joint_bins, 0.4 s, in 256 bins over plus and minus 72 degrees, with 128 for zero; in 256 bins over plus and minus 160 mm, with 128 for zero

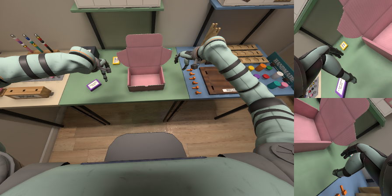R joints 41 52 -24 104 78 -79 30, 550 -218 118, 8 3 -100, 84 54 8, 49, tips 12 8 104, 18 70 105, 4 70 105. L joints 73 69 -73 121 69 -82 104, 502 198 123, 1 -1 -100, -100 -2 -1, 77, tips 13 6 105, 18 -84 105, 3 -84 105. Torso joints 240. Base. Camera 129 -3 545, 45 -2 -89, -4 -100 1

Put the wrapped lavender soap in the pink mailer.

131 128 125 125 114 112 173 154 128 128 128 128 128 128 128 128 128 125 134 122 124 132 110 167 244 128 128 128 128 128 128 128 128 128 128 128 128 128
